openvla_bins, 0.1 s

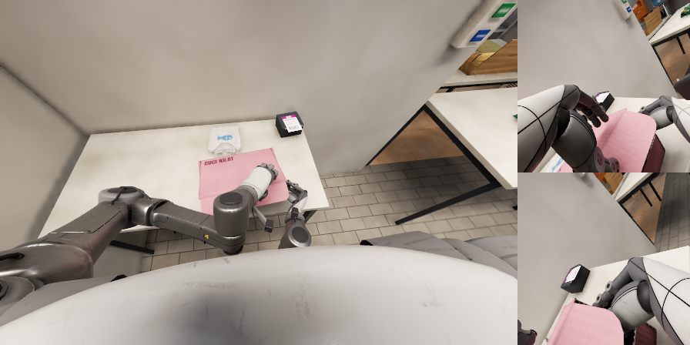R 104 41 687, -51 -61 61, 86 -26 45, 0, tips 17 39 134, 25 52 135, 7 56 135, -11 54 130. L 30 46 592, 15 24 96, -42 89 -16, 57, tips 13 -14 133, 25 -87 135, 7 -88 135, -12 -88 131. Base. Camera 723, 0 -52 -86

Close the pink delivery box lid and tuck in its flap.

128 128 128 128 128 128 0 128 128 128 128 128 128 128 128 128 128 128 128 128 127 125 128 128 128 157 128 128 128 128 128 128 128 128 128 128 128 128 128 128 128
